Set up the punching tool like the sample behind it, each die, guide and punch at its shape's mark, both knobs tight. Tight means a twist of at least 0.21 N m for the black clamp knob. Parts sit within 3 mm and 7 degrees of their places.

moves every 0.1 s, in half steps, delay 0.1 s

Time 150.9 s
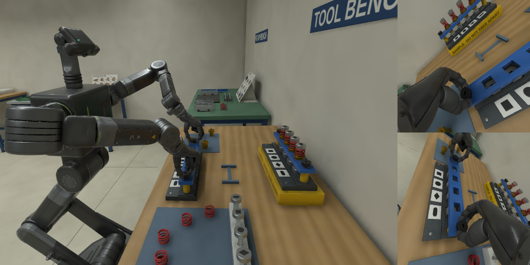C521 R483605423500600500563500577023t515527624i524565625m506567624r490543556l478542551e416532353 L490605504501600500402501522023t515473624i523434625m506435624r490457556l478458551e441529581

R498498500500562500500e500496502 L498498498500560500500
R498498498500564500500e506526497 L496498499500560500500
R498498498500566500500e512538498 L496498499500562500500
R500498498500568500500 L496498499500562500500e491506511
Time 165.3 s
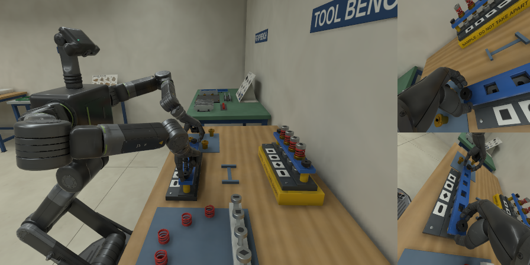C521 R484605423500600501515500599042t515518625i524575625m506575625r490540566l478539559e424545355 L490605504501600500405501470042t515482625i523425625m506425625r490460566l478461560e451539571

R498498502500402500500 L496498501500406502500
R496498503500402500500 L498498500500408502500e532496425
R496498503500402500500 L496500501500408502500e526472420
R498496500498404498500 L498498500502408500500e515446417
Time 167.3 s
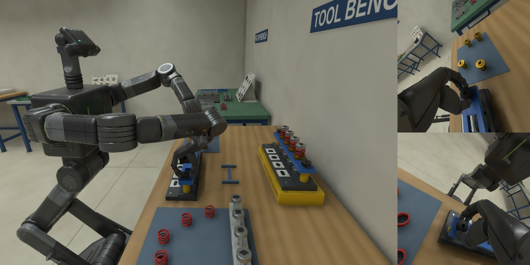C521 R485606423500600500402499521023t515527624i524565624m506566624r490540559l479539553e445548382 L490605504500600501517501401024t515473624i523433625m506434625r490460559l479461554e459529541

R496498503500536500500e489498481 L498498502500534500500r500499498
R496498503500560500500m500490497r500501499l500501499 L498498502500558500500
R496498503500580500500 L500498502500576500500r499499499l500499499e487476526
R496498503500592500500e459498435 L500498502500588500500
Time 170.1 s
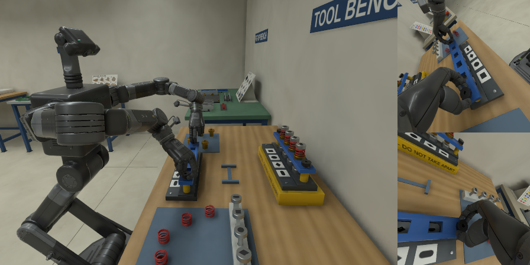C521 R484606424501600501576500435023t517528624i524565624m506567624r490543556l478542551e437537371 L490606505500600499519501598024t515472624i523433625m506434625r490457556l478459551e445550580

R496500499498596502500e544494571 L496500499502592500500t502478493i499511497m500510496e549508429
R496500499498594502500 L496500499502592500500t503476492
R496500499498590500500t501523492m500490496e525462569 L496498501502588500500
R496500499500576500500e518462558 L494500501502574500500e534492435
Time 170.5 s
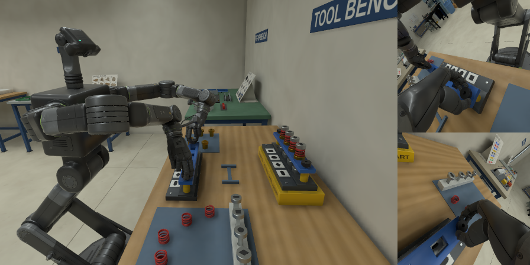C521 R484606424500600500521499402023t517528624i524566624m506567624r490543556l478542551e444535384 L490606504500600499573501569023t515472624i524434625m506434624r490457556l478459551e454552567

R496498499500558500500t500515495i498493498m500493498e510466543 L494498501502556500500t502484496i499507498m500507498
R496498499500530500500t500504500i500498500m500498500 L496498501502530500500t500496500i500502500m500502500
R496498499500510500500t500499500i500501500m499500500 Lt500501500i500499500m500499500
Rt501499500i500502500m499501500 L496500503i500498500m500498500
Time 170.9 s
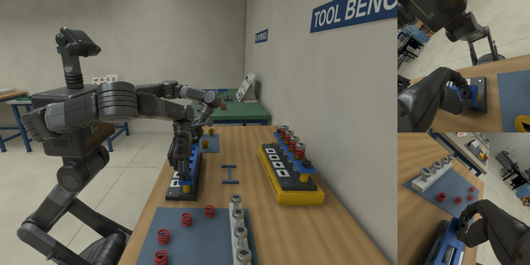C521 R484606424501600499488499401025t516527624i524566625m507567625r490543556l478542551e446531390 L490606504500600499591501542025t514474625i524433625m506434625r490457556l478459551e457550561

Rt500499500i500502500m500502500 Lt500501500i500497500m500497500
Rt500499500i500502500m500503500 L498498502502500500500t501501500i500497500m500497500
Rt499493500i500507500m500507500r500499502l500499501 L498498500t501506499i500493500m500493500r500501502l500501501
Rt498493500m500505501r500498506l501497503 Lt501507499i500495500r500504503l500502505
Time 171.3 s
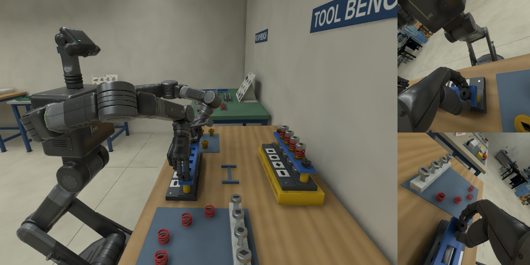C521 R484606424500600499488499401030t517524624i524569625m506570625r490543556l478542551e446531389 L490606505500600500591500541031t514477625i524430625m506431625r490457556l478459551e457550560

Rr500499504l500499504 Lt501504500r500501505
Rt499498500m500501500l500499503 Lm500498500r500501504
R498498500500494500500i499500501r500498503l501499505 L498498500500494500500r500499505l501500502
R498498498500476500500r500498504 L498498500500476500500l501500502
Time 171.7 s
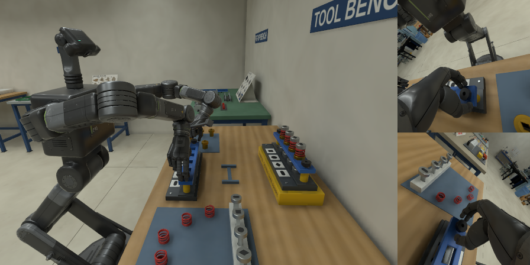C521 R484606424500600499488499401042t516518624i524575625m506575625r490541560l478540555e446531389 L490606505500600500591500542042t515482624i524426625m507425625r490459561l478461556e457550561

R498498498500454500500l501500504 L498498500500456500500r500500503
R498498498502430500500r500500502e480480470 L498498500500432498500i500499500l500500502e475496554
R498498500502414500500 L498498500500416498500r500500502
R498496500500406500500r500501501 L498496500500408498500r500501501l500500502
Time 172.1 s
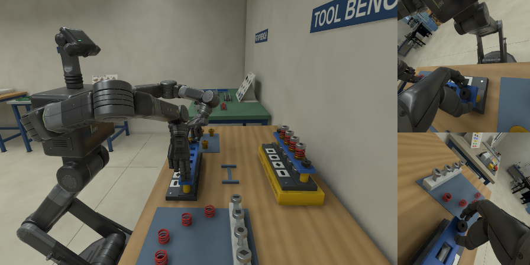C521 R484606424500600500523500403042t516518624i523575626m506575625r490539565l479539559e442527384 L490606505500600500572500570042t515482624i524425625m506425625r490459565l479461558e452550570

R498496500500404498500r500501501 L498496498498408500500e455492569
R498498498500404498500e455490435 L498498498498408500500
R498498498500404500500 L498498498498406500500
R498498498500406500500 L498496498500408498500
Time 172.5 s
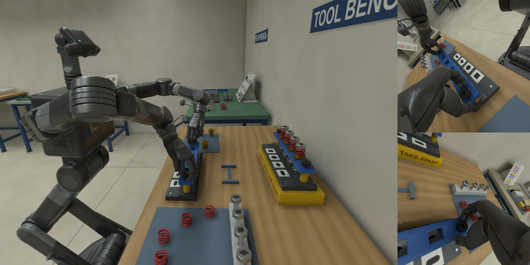C521 R483606424500600500578499438042t516518624i523575626m506575625r490540566l479539560e434526371 L490606505500600500516500599042t515482624i524425625m506425625r490460566l478461560e443548583

R498498498502408500500e442508429 L498496500500410498500e465464537
R498500498502416500500 L498498498498420498500e475452522
R498498498502422500500e450526444 L498496498498424500500
R500498498502428500500 L498498498500430500500
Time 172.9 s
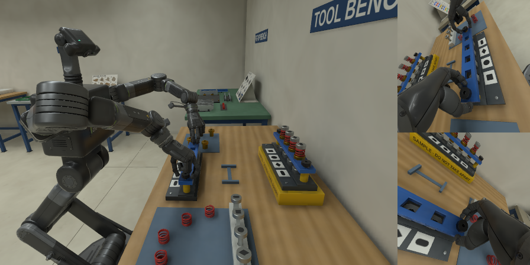C521 R483606424500600500600500494042t516518624i523575626m506575625r490540566l479539560e423528359 L490606504501600500459500591042t515482624i524425625m506425625r490460566l478461560e437539588

R499498496502430500500 L498498498500430500500e496492503
R500500498500430500500 L496498499500432500500e503522504
R498500500500432500500 L498498502500432500500e506536503
R498496500500434500500e486508488 L500496502500436498500
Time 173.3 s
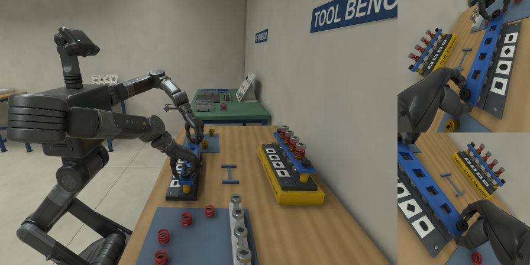C521 R483606423500600500591500541042t516518624i523575626m506575625r490540566l479539560e417530354 L489606504500600500422500563042t515482624i524425625m506425625r490460566l478461560e437541588

R500496500502436498500 L500498500500438498500
R500498498500434500500 L500498498500436500500
R500498498500432500500 L498498498500434500500
R498498500500430500500 L498498500500432500500
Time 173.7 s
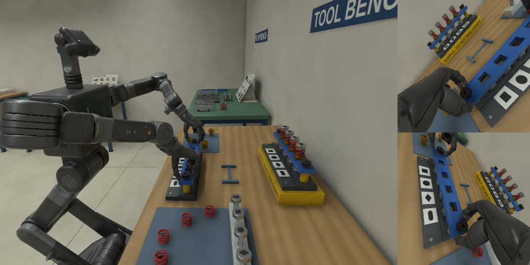C521 R483606423500600500564500577042t516518624i523575626m506575625r490540566l479539560e417535352 L490606504500600500403500524042t515482624i524425625m506425625r490460566l478461560e442542584

R496500503502420500500 L498500500500424500500e543492446
R496498503502410500500 L498498500500414500500
R498498502502404500500e551534536 L498498500500408500500e550486419
R498496500500404498500 L498498498500408500500
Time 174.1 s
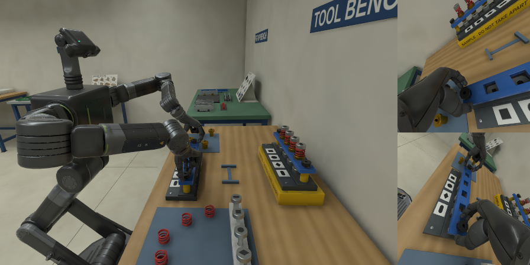C521 R483606423499600501514500599042t516518624i523575626m506575625r490540566l479539560e424545355 L490606504501600500404501470042t515482624i524425625m506425625r490460566l478461560e451541572

R498498502500404498500 L498498500502408502500e541494416
R496500501500404500500 L496500501500408502500e534486419
R498498502500404500500 L498498500500408502500e525462418
R498498502498402500500e556498575 L498498502500408500500e517444417
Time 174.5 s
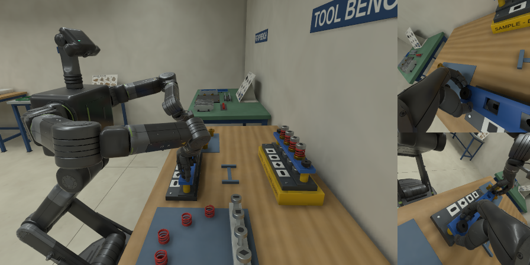C521 R484606423500600501451499587042t516518624i523575626m506575625r490540566l479539560e435548367 L490606504500600500440500420042t515482624i524425625m506425625r490460566l478461560e457537556

R498498500498404498500 L498498502500408502500e510450424
R498496500498408498500 L498494502500412500500e507464432
R498500500498422500500 L498498500500424500500e505476445
R498500500496442501500t499503500i500496499m500497500 L498498500500444500500t500497500i500502500m500503500
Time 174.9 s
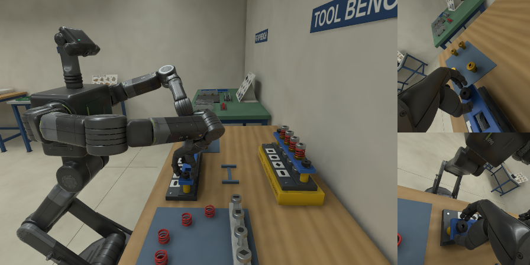C521 R484606423500600501408499540042t516518624i523575626m506575625r490540566l479539560e444547380 L490606504500600500498500400042t515482624i524425625m506425625r490460566l478461560e459529543

R498496500498468498500t499509500i500490499m500492500 L500496500500470500500t500491500i500508500m500508500
Rt500512500i500489500m500489500 Lt500488500i500511500m500511500
Rt500503500i500499500m500499500 L498498500t500496500i500504500m500504500
R498498500498500500500t501509498i500499499m500499499r500500498l500500498 L496498503500500500500t500495498i499500500m500500499l501500499
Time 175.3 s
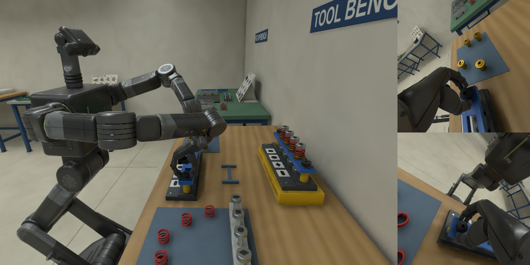C521 R484606423500600501402500521027t515524625i524566626m506566625r490540566l479539560e445546382 L491606504500600500517500401027t515475625i524433625m507433625r490460566l478461560e459529541

Rt502519494i499494497m500495497r500500497l500500497 Lt501485495i499503498m499504497r500500498l501500497
Rt503524492i499491497m500491496r500500497l501500497 Lt502476492i499509497m499509496r500500497
Rt503522493r500500497l501501497 Lr500500497l500500497
Rt503523493i499488497m500490497r500500497 Lt502477493i499510498m500510497r500500497
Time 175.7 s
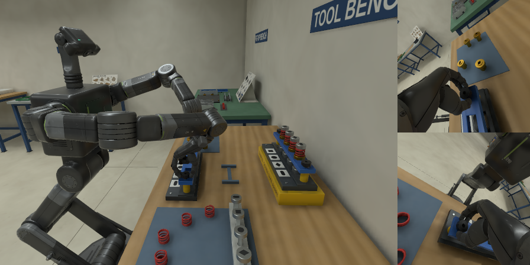C521 R485606423500600500402500521024t514527624i523566624m506566624r490540563l479539557e445546383 L490606504500600500517500401024t515473623i524433624m506433624r490460563l479461557e459529541

Rr500500497l500500498 Lr500500497l501500498
Rr500501497l500500498 Lr500500497l501499498
Rt503524492m499491497l500500498 Lr500500497l500499498
L498498502
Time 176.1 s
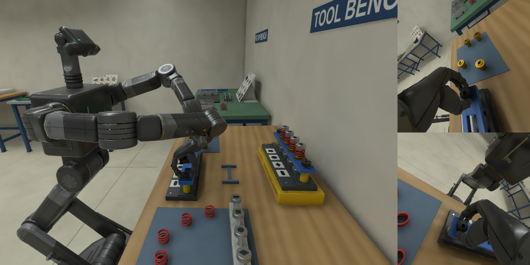C521 R485606423500600500402500521024t514527624i524565624m507566624r490541559l479540554e445546383 L490606504500600500517500401024t515473624i524434625m506434624r491460560l479460554e459529541

Rr500501498l500501498 Lr500499498l500500498
R496498501500514500500 L498498502500514500500
R496498501500534500500 L498498502500534500500e495488507
R496498501500562500500t504524492r499501499l500501499 L498498502500558500500r499499499l500499499
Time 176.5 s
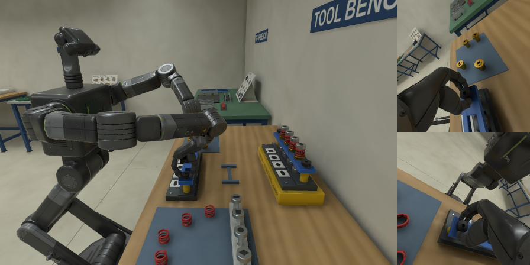C521 R485606423500600500405500530024t514527624i524565624m506566624r490542557l478541552e445547381 L490606504500600500507500400024t515473624i524434625m506434624r491459557l479460552e459529542

R496498501500584500500e466502442 L498498502500580500500
R496498501500598500500 L498498502500594500500
R496498501500600500500 L498498502500598500500r500498499l500499499e479474551
R496498501502602500500e442498425 L498498502500598500500
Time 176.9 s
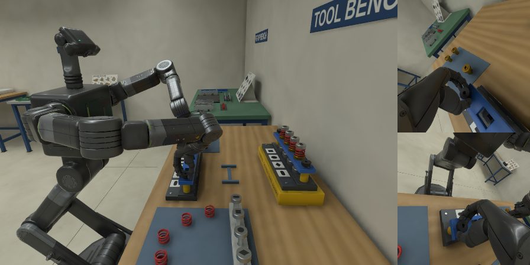C521 R484606423500600500439500579023t514527624i524565625m506566624r490542556l478542551e437547369 L490606504500600501449500414024t515473624i524433625m506434624r490458556l478459551e456524549

R496498501502602500500 L498498502500596500500
R496498501502604500500e433482434 L498498502498596500500
R498498500500604500500 L498498502498598500500
R496498501500598500500 L498498502498594498500e460524594
